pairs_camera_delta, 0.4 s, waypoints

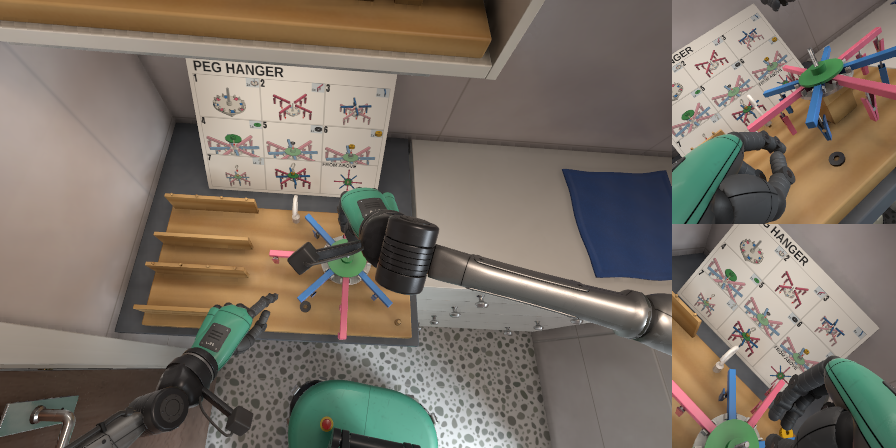R 25 16 545, -6 40 91, -17 -91 39, 10, tips 15 34 124, 24 59 125, 7 59 125, -10 40 66, -21 39 59. L -149 194 622, 17 26 95, -30 93 -20, 0, tips 33 -78 95, 29 -110 121, 5 -40 64, -10 -37 59, -22 -37 54. Base. Camera 747, 6 -40 -92

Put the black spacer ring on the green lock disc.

R: position x=+0 y=+0 z=+0 grip=-1 thumb thumb_x=+0 thumb_y=+0 thumb_z=+0 index index_x=+0 index_y=+0 index_z=+0 middle middle_x=+0 middle_y=+0 middle_z=+0 ring ring_x=+0 ring_y=+0 ring_z=+0 little little_x=+0 little_y=+0 little_z=+0 | L: position x=+29 y=+43 z=+35 rotation rx=+1.6 ry=-1.7 rz=-11.1 thumb thumb_x=+1 thumb_y=+0 thumb_z=+0 index index_x=+0 index_y=+0 index_z=+0 middle middle_x=+0 middle_y=+0 middle_z=+0 ring ring_x=+0 ring_y=+0 ring_z=+0 little little_x=+0 little_y=+0 little_z=+0
